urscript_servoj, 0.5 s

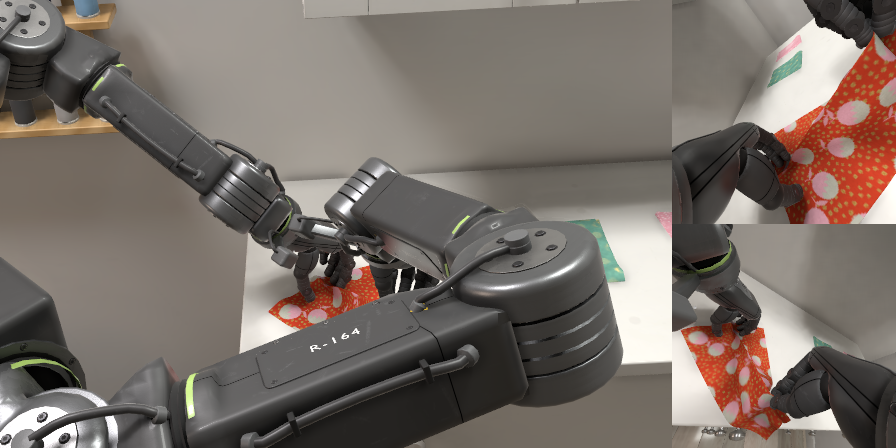R joints 107 36 -117 110 -113 53 -114, 523 -87 936, -10 -3 -99, 94 31 -11, 0, tips 13 32 105, 18 41 105, 4 40 106, -11 38 102, -23 40 92. L joints 101 24 -124 102 50 -49 89, 552 50 865, 0 0 -100, -98 21 1, 30, tips 13 -18 104, 17 -61 105, 4 -61 105, -11 -61 102, -23 -63 92. Torso joints 695. Camera -63 -586 1606, 57 57 -59, 68 -73 -4
servoj([1.8634, 0.6330, -2.0351, 1.9222, -1.9640, 0.9311, -1.9950]) # right
rq_move(255) # right
set_thumb([0.013, 0.032, 0.105]) # right
set_index([0.018, 0.041, 0.105]) # right
set_middle([0.004, 0.040, 0.106]) # right
set_ring([-0.011, 0.038, 0.102]) # right
set_little([-0.023, 0.040, 0.092]) # right
servoj([1.7564, 0.4201, -2.1722, 1.7757, 0.8680, -0.8536, 1.5488]) # left
rq_move(159) # left
set_thumb([0.013, -0.018, 0.104]) # left
set_index([0.017, -0.061, 0.105]) # left
set_middle([0.004, -0.061, 0.105]) # left
set_ring([-0.011, -0.061, 0.102]) # left
set_little([-0.023, -0.063, 0.092]) # left
set_torso([0.695])

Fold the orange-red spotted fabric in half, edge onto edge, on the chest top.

servoj([1.8624, 0.6320, -2.0352, 1.9186, -1.9619, 0.9300, -1.9978]) # right
rq_move(254) # right
set_thumb([0.014, 0.050, 0.098]) # right
set_index([0.017, 0.032, 0.101]) # right
set_middle([0.004, 0.035, 0.103]) # right
set_ring([-0.010, 0.038, 0.102]) # right
servoj([1.7410, 0.4170, -2.1727, 1.7658, 0.8528, -0.8498, 1.5537]) # left
rq_move(178) # left
set_thumb([0.013, -0.023, 0.104]) # left
set_index([0.017, -0.057, 0.105]) # left
set_middle([0.004, -0.056, 0.105]) # left
set_ring([-0.011, -0.056, 0.102]) # left
set_little([-0.023, -0.058, 0.092]) # left
